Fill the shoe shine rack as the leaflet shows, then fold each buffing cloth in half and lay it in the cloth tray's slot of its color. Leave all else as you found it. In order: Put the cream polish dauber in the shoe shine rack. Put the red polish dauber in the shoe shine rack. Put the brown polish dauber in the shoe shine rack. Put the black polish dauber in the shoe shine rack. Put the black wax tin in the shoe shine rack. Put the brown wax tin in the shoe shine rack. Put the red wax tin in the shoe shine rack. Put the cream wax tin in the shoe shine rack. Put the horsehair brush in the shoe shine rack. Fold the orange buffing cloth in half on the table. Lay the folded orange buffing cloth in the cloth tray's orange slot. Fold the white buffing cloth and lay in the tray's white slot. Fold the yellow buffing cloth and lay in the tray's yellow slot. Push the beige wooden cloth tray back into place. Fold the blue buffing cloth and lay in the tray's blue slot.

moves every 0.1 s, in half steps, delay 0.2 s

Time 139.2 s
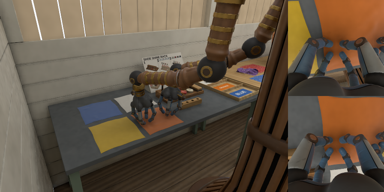C525 R538656518485599492404488527027t500476676i522500676m500523676r478501676e643550500 L499656496515599508526488596034t500528678i526501677m499474677r473500678e566556428

Rt500505498i492500497m500492496r508500496 Lt500499501i501499502m502500502r501500501
Rt500501501i498501500m500498500r502501500 Lt500496499i496499499m501504499r505500498
Rt500489507i517501509m500515509r484501509 Lt500502501i504499502m501497502r497500502
Rm500515508 Lt500497498i497499499m501503499r504500498
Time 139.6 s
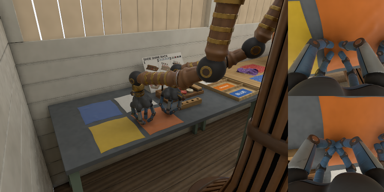C525 R538657518485598492405487527009t500484673i510499671m500513671r489499671e643550500 L499656496515599508525488596028t500524678i523501677m499477677r476500677e566556428

Lt500492496i490499495m501511495r511500495
Rt500493503 Lt500487494i483499491m501517491r518500491
Rt500493503r495500502 Lt500491496
Rt500492503r495500502 Lt500510505i512500506m500488506r488500506
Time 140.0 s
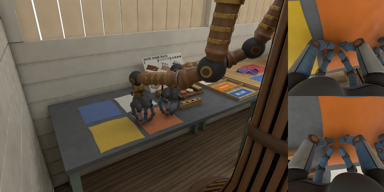C525 R537656518485598492405487527029t500478677i526500679m500526679r477500677e643550500 L499657496515599508526488596011t500517674i514500672m500486673r485500673e566556428

R506500499r494500502 L502494499i516500508m500484508
R506494499t500492504r494501503 L502488499
R506492499t500492503 L502486499
R504490500t500495503r499500501 L503488498i502500501
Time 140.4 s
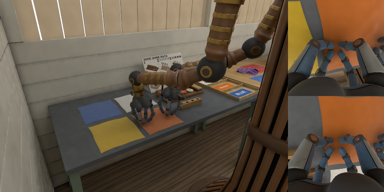C525 R537655518485598492405487527035t500472679i526500679m500527679r471500680e643550500 L499655496515599508526488596033t500526679i526500678m500474679r475500678e566556428

Rr502500499 L503492498
R502496499t500503499
Rt500505498
hold
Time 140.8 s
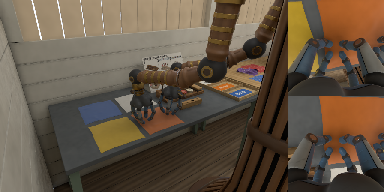C525 R538654518485598492405487527038t500469681i526500679m500527679r472500679e644550499 L499654496515599508526488596034t500527679i527500679m500473679r474500679e567556427

Rt500502499i501500500 Lr499500500
Rt500495499i506500500m500506500r495500500 L502498499499500503500t500506500i506500500m500494500r493500500
R501498497t500489499i512500500m500512500r489500500 L502498499497500504500t500511500i511500500m500489500r488500500
R500498496t500486500i514500500m500514500r486500500 L503500501497500506500t500514500i514500500m500486500r486500500
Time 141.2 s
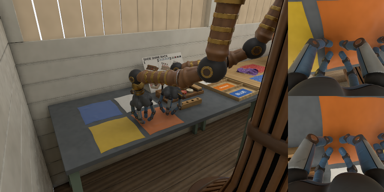C525 R538654518485598492405487527036t500472679i528500679m500528679r472500679e644550499 L499654496514599508526488596036t500528679i528500679m500472679r472500679e567556427

R498498497t500491500 L503500501494500510500t500509500
R497498495 L504502500492500514500
R496498493 L504504500491500517500
R497498495 L503504501493500516500
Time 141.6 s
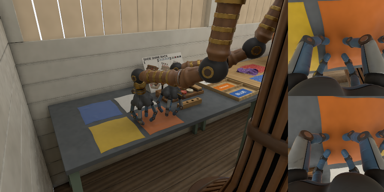C525 R537654518485599492405487527062t500459679i541500679m500541679r459500679e643550499 L499655496507600504526494596063t500541679i541500679m500459679r459500679e568556426

R499502498 L503502501496500509500
L504500500497500504500
R501502497
hold
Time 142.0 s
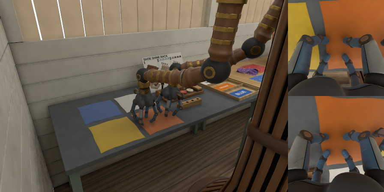C525 R536655517485598492405487527063t500459679i542500679m500542679r458500679e642550500 L499655496500600500526500596063t500541679i542500679m500458679r458500679e570556426

hold
hold
R503500501 L502502499
R502504499 L502504499
R502506499 L502504499
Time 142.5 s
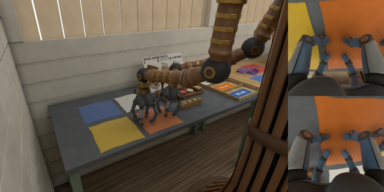C525 R536655517485598492405487527063t500459679i542500679m500542679r458500679e642550500 L499656496500600500526500596063t500541679i542500679m500458679r458500679e570556426

R502506499 L502506499
Rt500499501 L502506499
L502506499
Lt500501500
